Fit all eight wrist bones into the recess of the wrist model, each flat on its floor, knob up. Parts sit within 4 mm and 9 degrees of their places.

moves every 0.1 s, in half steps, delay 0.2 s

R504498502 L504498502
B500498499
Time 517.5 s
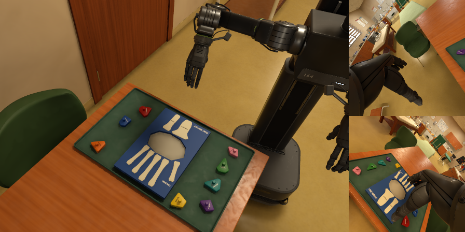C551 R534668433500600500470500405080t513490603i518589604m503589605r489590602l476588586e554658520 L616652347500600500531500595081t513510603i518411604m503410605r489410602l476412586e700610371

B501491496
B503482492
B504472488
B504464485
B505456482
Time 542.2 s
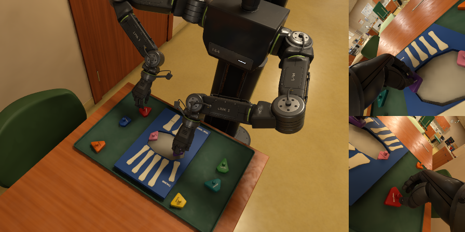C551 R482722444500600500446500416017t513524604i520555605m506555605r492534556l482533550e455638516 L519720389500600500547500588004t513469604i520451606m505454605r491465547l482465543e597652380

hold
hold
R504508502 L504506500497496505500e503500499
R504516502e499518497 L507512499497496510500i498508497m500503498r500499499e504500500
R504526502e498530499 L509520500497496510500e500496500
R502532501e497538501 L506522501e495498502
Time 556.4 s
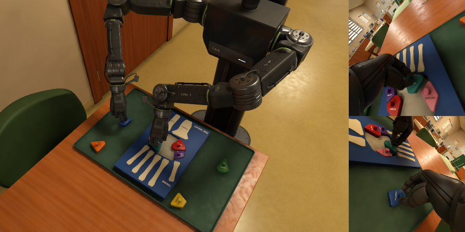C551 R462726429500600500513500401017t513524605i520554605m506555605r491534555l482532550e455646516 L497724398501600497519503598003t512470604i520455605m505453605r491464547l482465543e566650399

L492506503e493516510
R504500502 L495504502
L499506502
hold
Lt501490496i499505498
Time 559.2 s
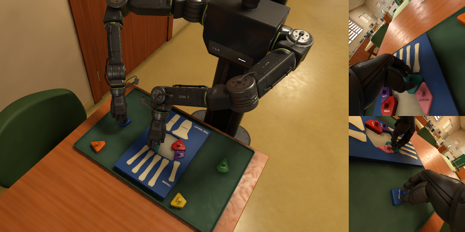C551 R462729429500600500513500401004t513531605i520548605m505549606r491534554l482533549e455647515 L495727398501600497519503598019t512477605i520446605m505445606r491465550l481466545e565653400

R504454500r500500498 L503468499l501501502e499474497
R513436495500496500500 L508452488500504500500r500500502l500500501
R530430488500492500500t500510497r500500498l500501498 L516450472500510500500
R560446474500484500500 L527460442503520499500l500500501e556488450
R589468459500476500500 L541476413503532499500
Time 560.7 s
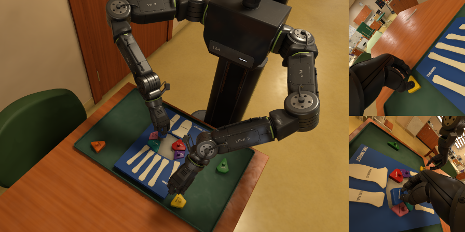C551 R505720409499600500552501414004t513531605i520547605m505548606r492536547l481535543e458644487 L519719346500600500576499565018t512476605i520446605m505445606r491467556l482467550e605646378

L508514488
hold
Rm500495498
hold
hold
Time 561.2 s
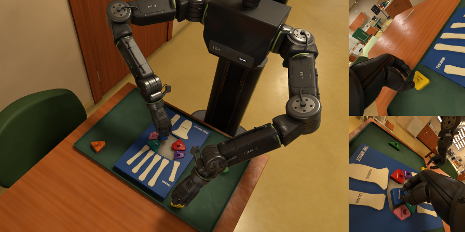C551 R505721409500600500552500415004t513531605i519548605m505548606r492536547l481535543e458645486 L521721342500600500579500561018t512476605i520446605m505445606r491467556l482467550e606649378

hold
hold
R501500503
L500498504
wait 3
R501500503500498500500e499508502
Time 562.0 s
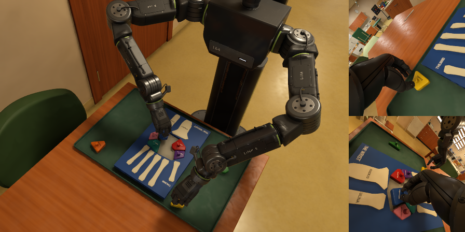C551 R505721409500600500552500415004t513531605i519548606m505548606r492536547l481535543e458645486 L521721342500600500579500561018t512476605i520446605m505445606r491467556l482467550e606649378

R501504503496492498500t499509497 L501506503
R501510503494484495500 L501516503
R501512503494486495500 L501526503
R501512503 L499534502
R500508500 L499532502
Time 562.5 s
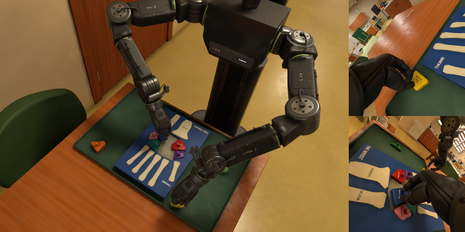C551 R505723409502600498557497418004t513531605i519548605m505548606r492536547l481535543e458647487 L521724342500600500579500561018t512476605i520446605m505445606r491467556l482467550e605651378

R499506497 L502526501
R501508498 L504516502
R502512501
R498512504 L501502503
R495510506
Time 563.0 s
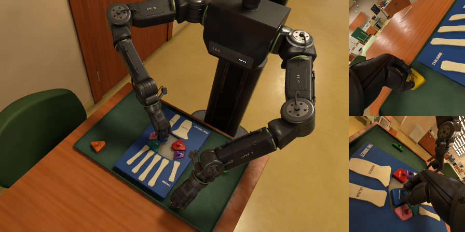C551 R504724409502600497558496419004t512531605i519548605m505548606r492536547l481535543e458648487 L520729342500600500579500561018t512476605i520446605m505445606r491467556l482467550e604654379

R491506509
R490504511
R494504508
R500504504
hold
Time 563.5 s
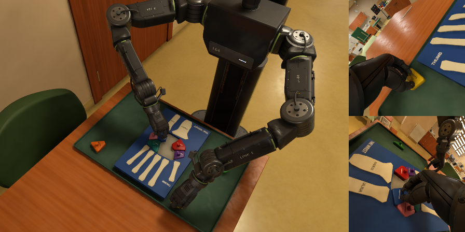C551 R503726410502600497558496419004t513531605i519548606m505549606r492536547l481535543e458649489 L520729342500600500579500561018t512476605i520446605m505445606r491467556l482467550e604654379

Rt499510497i499494498m500493497
hold
Rt499511496i499493497
Rt499512496m500492496
hold
Rt499506498i499497499m500496498 Lt500494500i500505500m500506500
Rt500499500i500500501m500500501
Ri500501500m500501500 Lm500506500
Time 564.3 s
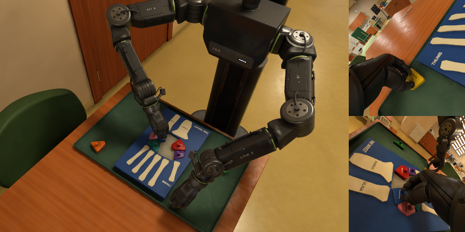C551 R503727410502600497558496419003t512532605i520547605m505549606r492536547l481535543e458649488 L520729342500600500579500561018t512476605i520446605m505445606r491467556l482467550e604654379

Rt500498500i500502500m500502500 Lt500494500i500505500m500506500
Rt500498500i500502499m500502499 Lt500499499i500505500m500504499
Rt500497500i500503500m500503500 Li500505500m500501499
Rt500492500i500505500m500505499r500500501l501499502 Lt500495499i499501500m500503499
Rt500491500r500497503l501498503 Lt501489497i499501499m499505498r500500499l501500499
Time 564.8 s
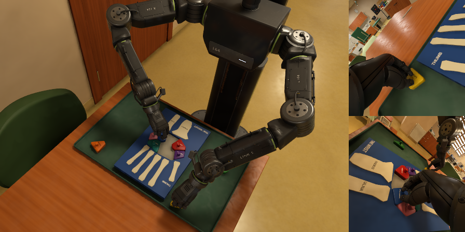C551 R503727410502600497558496419008t512530604i520550605m504552606r492536547l481535543e458649488 L520729342500600500579500561007t512472605i521453606m506452606r491467556l482467550e604654379

Rt500491500m501502499r500498505l500499504 Lt501487497i499502499m499506498r500500497l501500498
Rm501500500r500499503l500499503 Li499504498
R502492501r500500502 L501488503t501490497l501500498
R501476503m500499500r500500502l500500501 L503470504r500500498l501500498
R495460502500502500500t500500501r500499502l500500501 L502448510500506500500r500500498
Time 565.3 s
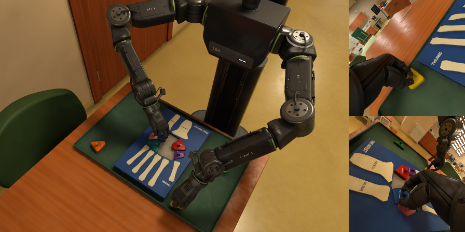C551 R503727410502600497558496419020t512522604i520554605m505555605r492534552l482533547e458649488 L520729342500600500579500561004t513469605i520452605m505453606r491467553l482467548e604654379

R483446498500506500500t500503500r500500502l501500501 L502432523500514500500
R459450493500516500500r500500502l501500502 L498434548500532500500r500500498l500500498
R427464486502528501500 L494456580500554500500
R391482477502542501500e496486518 L490476615500578500500t500489496i499506498m500507497r500500498l500500498e522490495
R360494471504554502500t500501500l500500501e498490513 L486488649501602498500t500487496r500499498l500499498e516506499
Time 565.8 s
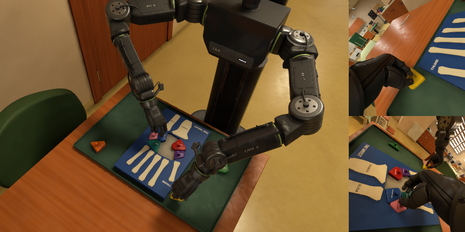C551 R497718409502600497552496415019t512523604i520555605m505555605r492533555l482533549e457646493 L520718348500600500588500548004t513469605i520452605m505453606r492467550l482467545e609648377

R337498468504564502500e499494506 L486494674503618499500i498507498e502522501
R324496469504568502500e501498498 L484498686503626499500e487538505
R322498468504568502500e503502486 L483500688504628502500m500508496r500499499l500499499e464546509
R327496466503566504500e507504472 L481502683504624502500e444548515
R348500469501558503500e510508462 L484504659504610502500e435544519
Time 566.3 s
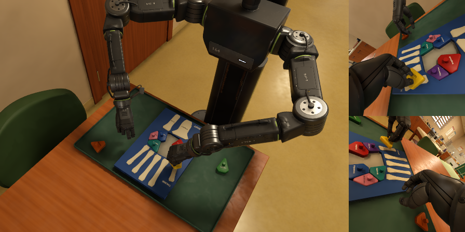C551 R465718402501600500512499401018t512524604i520555605m505555605r492533555l482533550e456645494 L516717381501600499596499472004t512469605i520452606m505453606r492466548l482466543e609651378

R376510475500548504500 L487512630504590502500e436540522
R414518484500534504500 L493516590502564501500t501487495r500499499
R449522490500522504500 L498522555502540501500
R478520496 L500520527
R492512498
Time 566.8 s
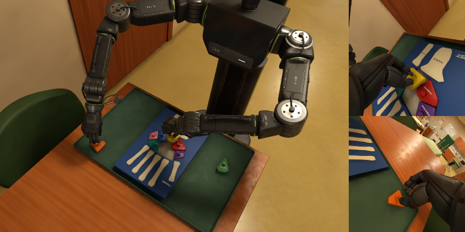C551 R440720397501600500480501402018t512524604i520555605m505555605r492533555l482533550e458647488 L513719406500600500564500423004t512469605i520452606m506453606r492465547l482465543e598658381

R500504500
hold
hold
hold
hold
R504498500
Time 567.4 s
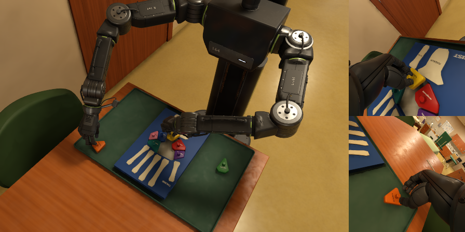C551 R439722397500600500478500402018t512524604i520555605m505555605r492533555l482533550e458648487 L513721407500600500561500421004t512469605i520452606m506453606r492464547l482465543e597660382

L504500500
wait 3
R506506501 L501502498511502496500
R507514499 L498508495521502493500t500487496i499507497m499507497
R507526499 L497514492524502492500
R504530500 L497516492517500493500
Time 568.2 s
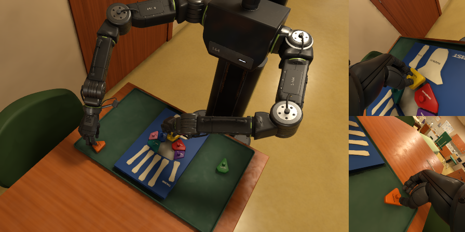C551 R439723397500600500478500402018t512524604i520555605m505555605r492533555l482533550e458648486 L513722407502600505561503420004t512469605i520453606m506453606r492464547l482465543e596662382

R504528500 L495512491509500495500
R504522502 L495506491t501489496i498505498m500506497
L496502489500500500500t501491497i499504499m500505498
L497504492496500503500
R504500500 L503510499490500506500
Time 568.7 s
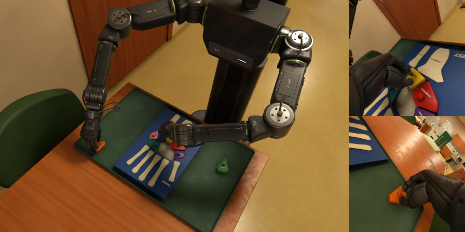C551 R440728397500600500478500402018t512524604i520555605m505555605r492533555l482533550e459651485 L512724405505599513561507421004t512470605i520453605m506453606r492464547l482465543e593665384

L506512505484500510500i498505498
L511512510484500510500
L510506512489500508500
L509506509493500505500
L506506505
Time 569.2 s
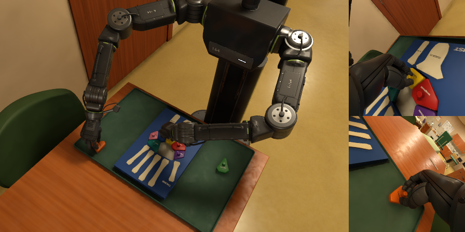C551 R440729397500600500478500402018t512524604i520555605m505555605r492533555l482533550e459651485 L512726405500600504560504420004t512470605i520452605m506453606r492464547l482465543e596665383

L504504502
hold
R502498501 Lt500489497
Lt500488496i499506497m499506497
Lt501487496m499507497
Li499507497
Rt500504500i500495500m500495500 Lt500493498i499503499m500503499
Lt500501500i500500501m501500500
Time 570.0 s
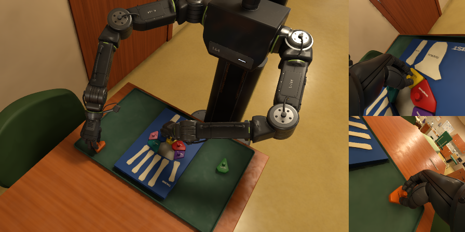C551 R440729397500600500478500402018t512524604i520555605m505555605r492533555l482533550e459652485 L513727406499600503560503420004t512469605i520453605m505453606r492464547l482465543e597665383

Ri500494500m500495500 Li499499500m500499500
Rt500504500i500494500m500495500 Lt500502500i499498500m500498500
Ri500494500m500495500 Lt500502500i500497500m500497500
Rt500500501i500494500m500495500 Lt500503500i500497500m500497500
Rt500503499i499498499m500499499 Lt500507500i500494500m500493500r500500502l500500502
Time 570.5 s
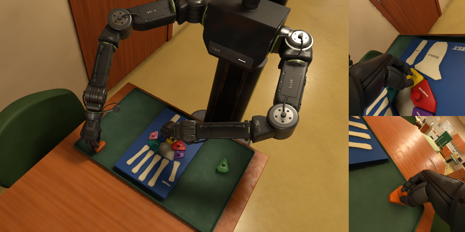C551 R440729397500600500478500402007t513528605i520547606m505548606r492533555l482533550e459652485 L513727406499600503560503420008t512471605i520450605m505451606r492464547l482465543e597665383

Rt501508497i499497498m500498498r500501499l500500499 Li500496500m500495500r500501503l500501503
Rt501513495i498495497m500496497r500500497l500500498 Lt500507500r500501506l500501505
Rt501511496i499497498l501500498 Lt501505500r500501505
R504488500t501509497i500499498m500497498r500500498l501500498 L502492501m500500499
R504468500r500500498l501500498 L504478500l500500501e498484495
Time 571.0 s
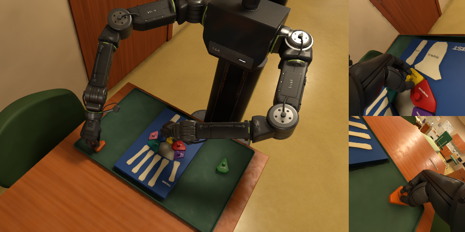C551 R440729397500600500478500402004t512529604i519544606m506547605r492534553l482533548e459652485 L513727406499600503560503420019t512477604i520445605m505445606r492466552l482466547e597665383

R509448500t502508498r500500498 L510460498500502500500t500501500r500500502l500500501
R521430499500498500500i499497498r500500498l500500498 L521446493500504500500t500498500
R542436496500494500500e496462509 L539448484500508500500t500497500l501501502
R570454494500488500500r500500498l500500498e500466500 L562464468500512500500
R602476488500482500500t501509497i499495498m499495498e504470488 L589482450500516500500
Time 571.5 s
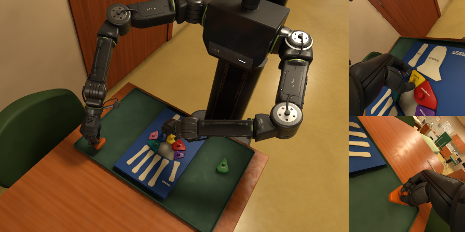C551 R442719396500600500479500402005t513530604i520546605m506548605r492534550l482533546e458646487 L515720405499600503559503419019t513477604i520445605m505445605r492466555l482467549e599660381

R630490486500478500500t501510497r500501498l500501498 L617494435498522499500
R651494483501476498500m499494498 L634498428498526499500
R661498481501474498500i498495498 L645500424498528499500e605492492
R665498481501474498500r499501499l500501499 L645502424498528499500e600490496
R663498482500474500500e521496448 L641500427497528496500e589478500
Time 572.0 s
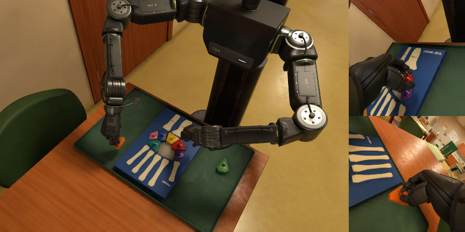C551 R467717393500600500494500400004t513530604i520546605m505548605r492534548l482534544e459641484 L537718392499600501546502411018t513476604i520445605m505445605r492466555l482467550e618659378

R658498487500474500500e525498445 L623504436497524496500e569468501
R649498487500476500500e527500442 L599510449497520496500e547464501
R632504490501478498500t500510496r500501499e527508444 L571518466499514497500e528478503
R607512491501482498500e527514451 L543520481e513494502
R577520493499486497500e521518461 L521518493e504502502
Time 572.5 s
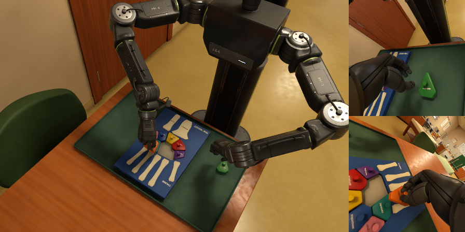C551 R499717390499600500511501401004t513530604i520546605m505547605r491535547l482535543e464641474 L561719380499600500532500405018t513476604i520445605m505445605r492466555l482467550e633653378

R546526498 L510512498
R521520502
R507514504
R503506504
hold
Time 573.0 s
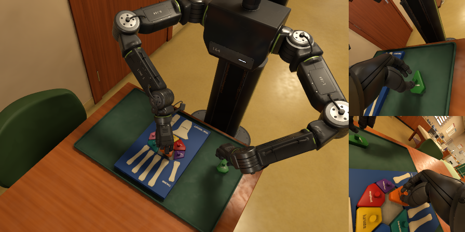C551 R509721389500600500517500402003t513530604i520546605m505547605r491536547l482535543e467644469 L564722378500600500530500405018t513476604i520445605m505445605r492466555l482467550e634654378

Rt499509497
hold
hold
hold
R499498502 L498498504
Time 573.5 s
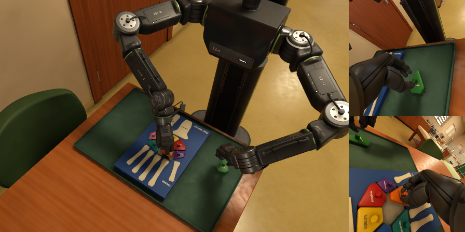C551 R509721389500600500517500402004t512530604i520546605m505547605r491536547l482535543e467645469 L564722378500600500530500405018t513476604i520445605m505445605r492466555l482467550e634654378

R496498503
hold
hold
hold
hold
R502506501496490503500 L499506502
